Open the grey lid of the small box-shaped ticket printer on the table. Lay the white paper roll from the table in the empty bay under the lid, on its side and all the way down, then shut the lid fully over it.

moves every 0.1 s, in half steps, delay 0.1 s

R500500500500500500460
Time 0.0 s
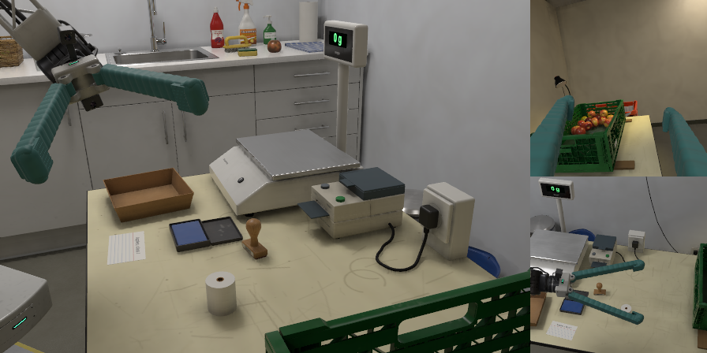C522 R453543395546507412414526457190e320439475

R511502514501498499460
R530504538506496497460
R551506565510494496500
R567510588514494494500
R579514599521494493460
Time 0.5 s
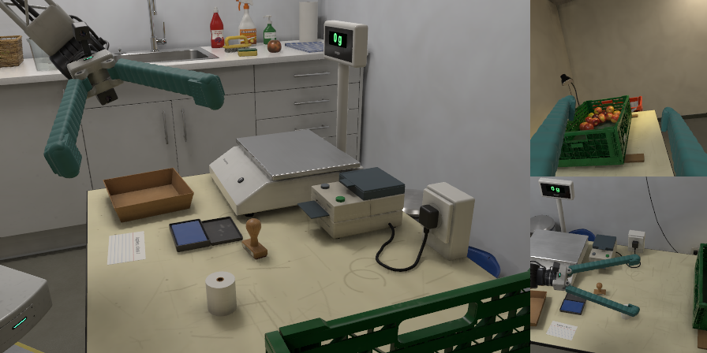C522 R460544405548510413415530456181e323439476

R583514604525496492460
R582516602531498489468
R583520604535502487500
R582520602542506486500
R583524604550510485500
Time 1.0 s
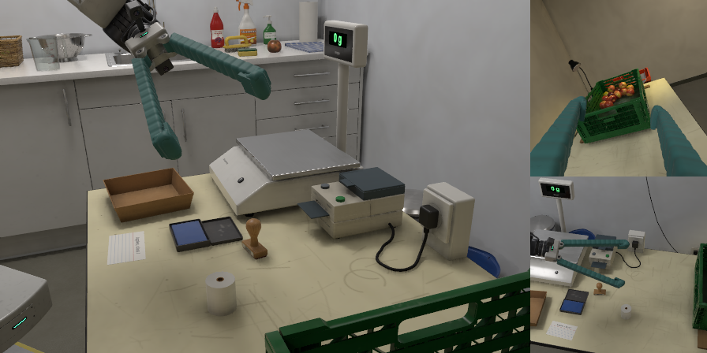C522 R482548433548528417418548469136e334441483

R582524602557514483500
R584528602561516482500
R580530598565518483500
R579534594568520483500
R576536591569522485500
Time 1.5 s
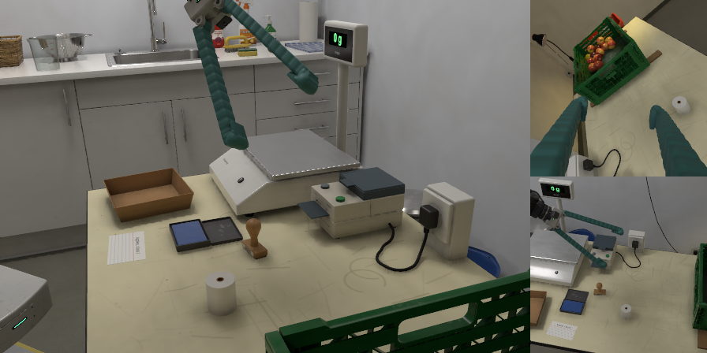C522 R502556460540562433424564514136e347443488

R575540587569524485500
R570540580569526485500
R569544575571526486500
R568548574571528489500
R566554570569530490500
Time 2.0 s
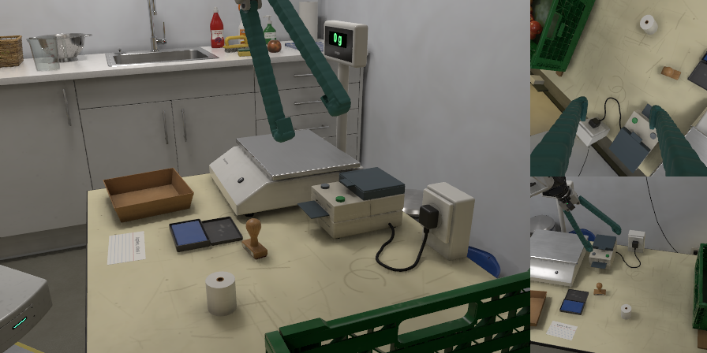C522 R521567483535589470442546567136e360447486

R566564564568532495500
R565576557565534497500
R556580543551528500500
R542572526533516502500
R524550513516506501500
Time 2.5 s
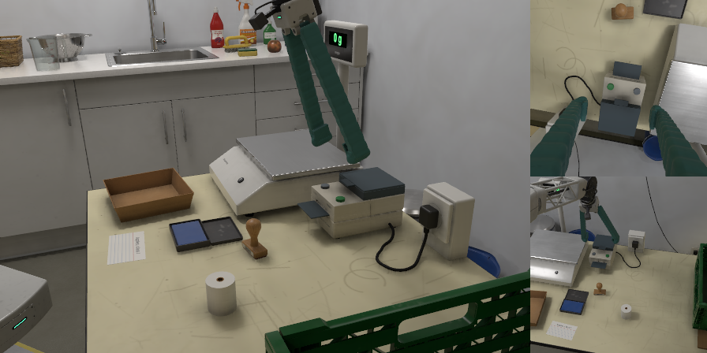C522 R537586498532594507466504594136e377453480

hold
hold
hold
R501502499
hold
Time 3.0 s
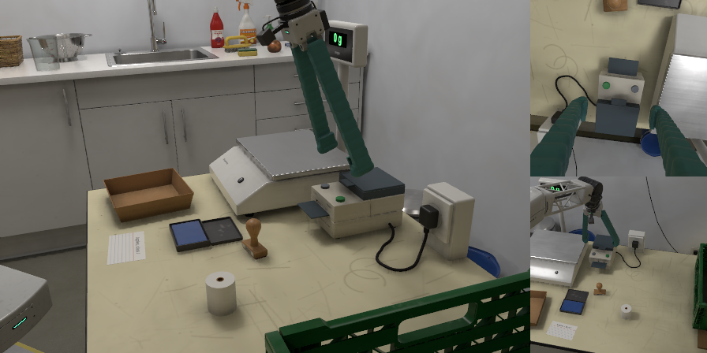C522 R539590499532594511467500595136e382455479

R501502499
hold
hold
hold
R507522501
R513546504
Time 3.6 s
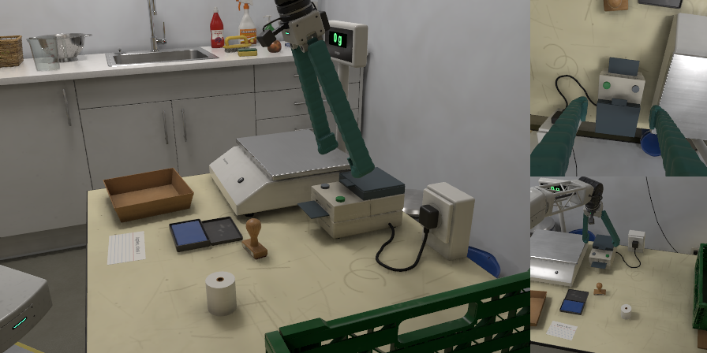C522 R539591499532594511467500595136e382455478

R517556506
R514546506
R513538504
R508528503
R504514501
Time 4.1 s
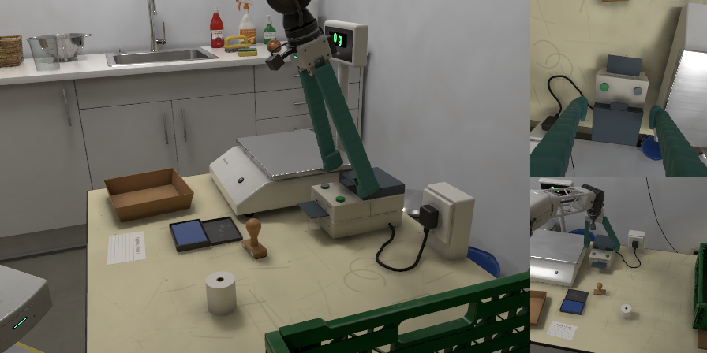C522 R543603500532594511467500595136e389458479

hold
hold
R500498500500502500476
hold
hold
